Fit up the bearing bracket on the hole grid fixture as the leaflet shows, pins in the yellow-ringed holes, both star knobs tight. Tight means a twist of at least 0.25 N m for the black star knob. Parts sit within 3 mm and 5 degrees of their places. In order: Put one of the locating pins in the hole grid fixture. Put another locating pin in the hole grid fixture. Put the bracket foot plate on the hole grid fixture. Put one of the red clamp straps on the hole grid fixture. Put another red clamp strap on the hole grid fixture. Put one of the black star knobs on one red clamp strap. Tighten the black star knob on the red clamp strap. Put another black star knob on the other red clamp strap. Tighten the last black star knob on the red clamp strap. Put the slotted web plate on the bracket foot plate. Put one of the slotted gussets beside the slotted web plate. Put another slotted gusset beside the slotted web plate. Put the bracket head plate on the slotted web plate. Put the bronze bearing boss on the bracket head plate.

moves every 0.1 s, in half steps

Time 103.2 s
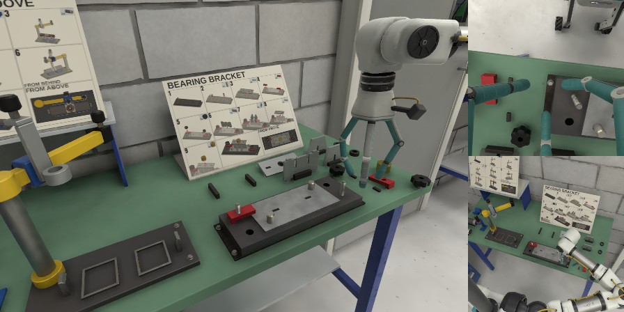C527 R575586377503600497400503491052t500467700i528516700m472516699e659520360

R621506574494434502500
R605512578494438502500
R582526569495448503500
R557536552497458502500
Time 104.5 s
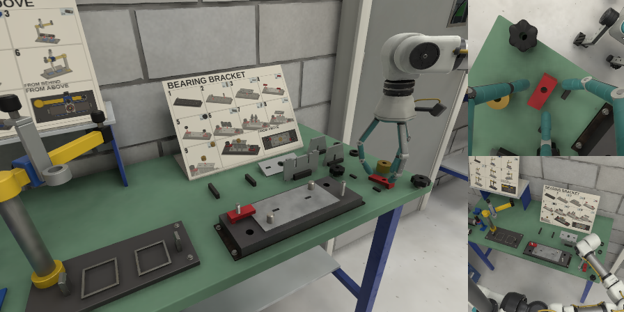C527 R594595391503600494412500453052t500467700i528516700m472516699e672522351

R498540497
R499526498
hold
hold
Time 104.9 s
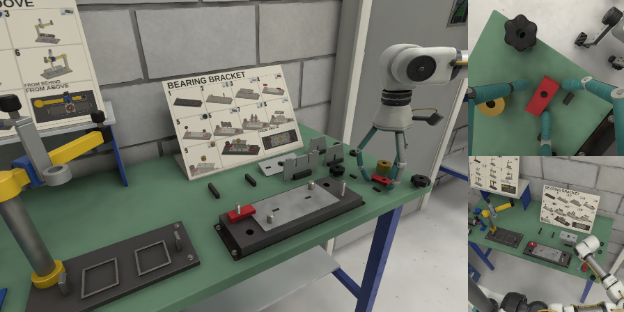C527 R594600391503600495412501452052t500467700i528516700m472516699e672522351

hold
hold
Rt500513500i490494500m511494500
Ri488493500m512493500
Rm510494500
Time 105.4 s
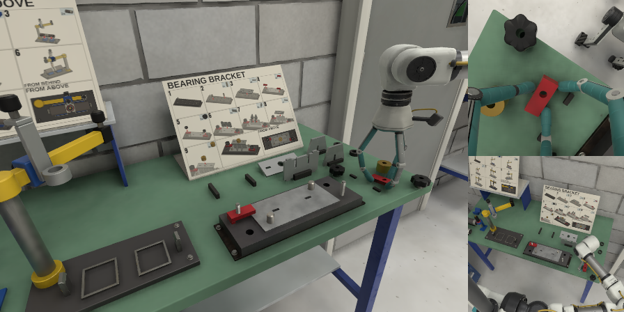C527 R594600391503600495412501452038t500475700i522513700m478513700e672522351

Rt500504499i494496499m506496499
Rt500506498i493494498m507494499
Rt500508498i491492498m509492499
Rt500510497i491490497m509490498
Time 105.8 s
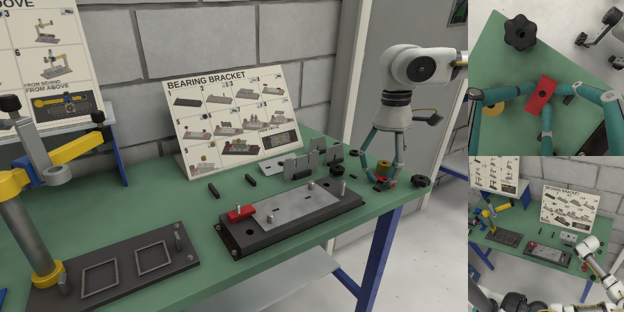C527 R594600391503600495412501452027t500478700i515510700m485511700e672522351

Rt500513497i493489497m507489497
Rt500515497i496489497m505489496
Rt500518496i498489497m502489496
hold
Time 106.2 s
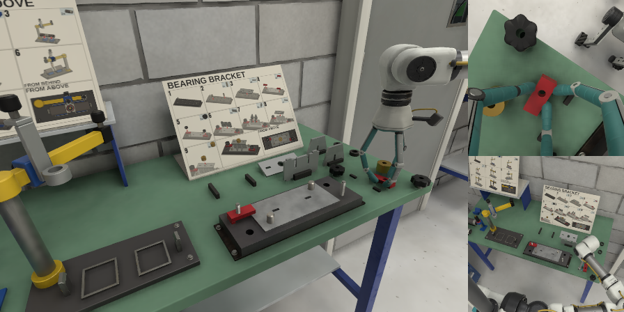C527 R594600391503600495412501452024t500477701i513509699m487509699e672522351

hold
R498498497
hold
R498494497
R497474495501490502500
R494450494499476503500
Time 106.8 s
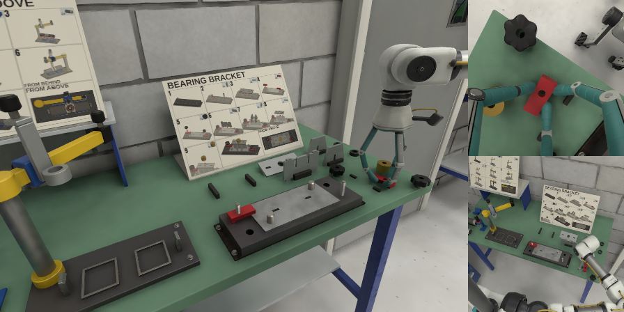C527 R594599391503600495412501452024t500478701i514509699m487509699e672522351

R482426487500450507500
R467414478500426507500
R446420468501408509500
R431430459501400509500
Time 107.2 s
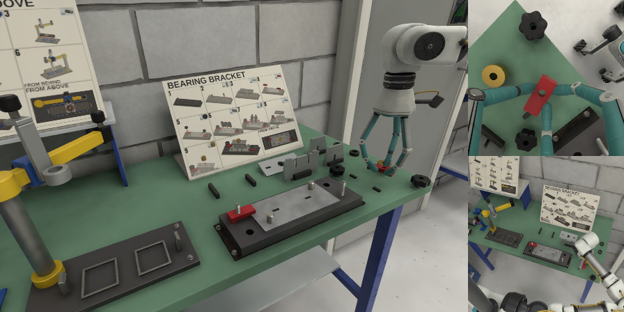C527 R590588389501600496432498427024t500478701i514509699m487509699e671520352

R418446450501396509500e463488528
R412458447504396509500e460490530
R408468445504396509500e452492533
R407474443504396509500
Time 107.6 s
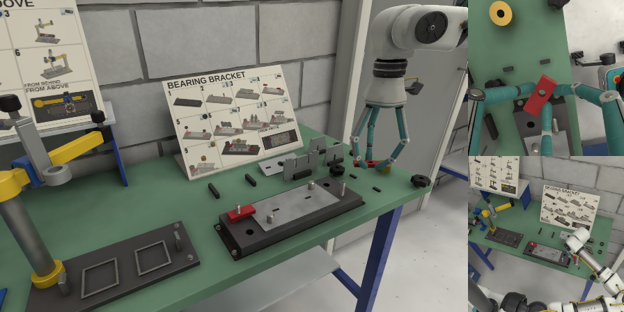C527 R577581382499600497480497402024t500478701i514509699m487509699e665518357

R407482443504396509500
R409490444505402508500
R428508454504422507500
R449522469503446505500
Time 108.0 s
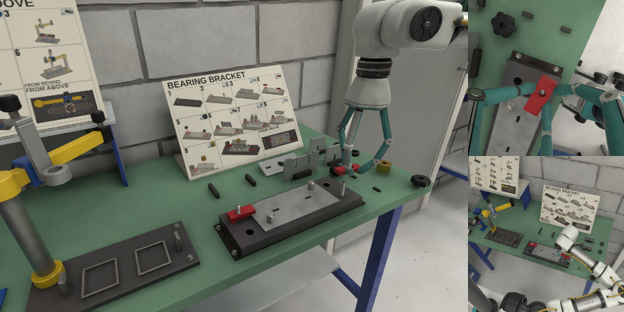C527 R563580374496600498531499405024t500478701i514509699m487509699e656519362

R472522482502470503500
R489514490
hold
hold
